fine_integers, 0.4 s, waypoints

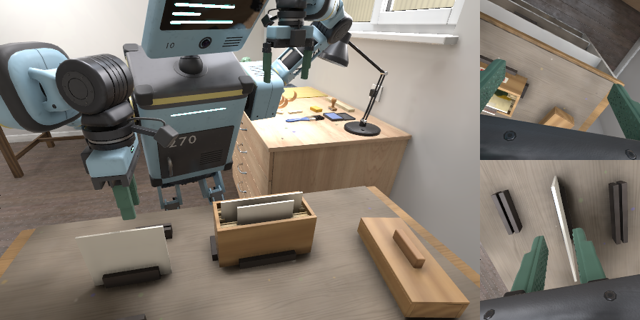R 491 -226 196, 0 0 -100, 97 -24 0, 28. L 298 213 348, 0 0 -100, 0 100 0, 110. Base. Camera 888 -198 473, -80 37 -48, 42 91 0
49119,-22647,19564,24674,19411,59,2822,29755,21281,34847,-23,31409,-27,11000,0,0,0

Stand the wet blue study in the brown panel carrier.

48830,-25325,17367,24674,19418,42,3122,29758,21295,34847,-23,31408,-15,11000,-4,-1,0
